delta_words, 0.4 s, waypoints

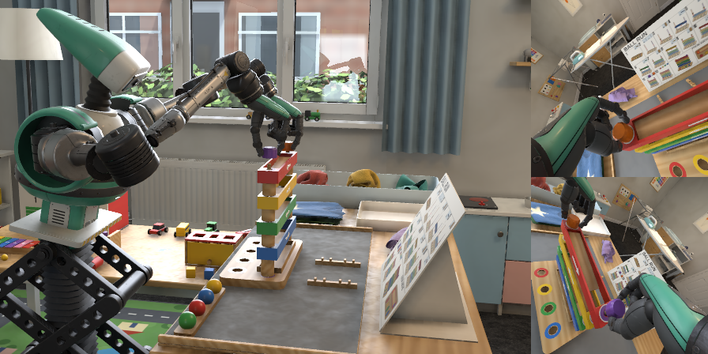R 14 214 1461, 0 100 0, 90 0 44, 18, tips 15 23 124, 15 68 125, 7 45 63, -10 43 56, -22 42 51. L 65 237 1734, 0 100 1, -100 0 6, 11, tips -2 -28 124, 32 -63 125, 7 -45 74, -10 -42 65, -21 -40 60. Base. Camera 549, 0 19 98, 100 -1 0

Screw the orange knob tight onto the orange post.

R right 0 close 15t501508499i501492498m500500500r500500500l500500500 L right 1 down 1 open 14t515510500i487489500m500501499l500500500 B500500500
